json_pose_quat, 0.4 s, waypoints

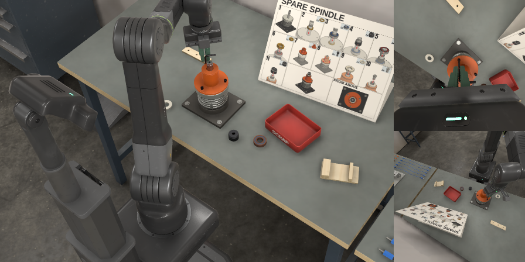R 484 164 191, 2 0 -100, 73 -69 1, 4. Base. Camera -404 -671 1349, 43 45 -78, 64 -77 -9
{"arm": {"position": [0.484, 0.164, 0.191], "rotation": [0.002, 0.918, 0.396, 0.008], "gripper": 0.004}, "base": [0.000, 0.000, 0.000]}

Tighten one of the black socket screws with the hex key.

{"arm": {"position": [0.483, 0.163, 0.196], "rotation": [0.003, 0.921, 0.390, 0.004], "gripper": 0.000}}
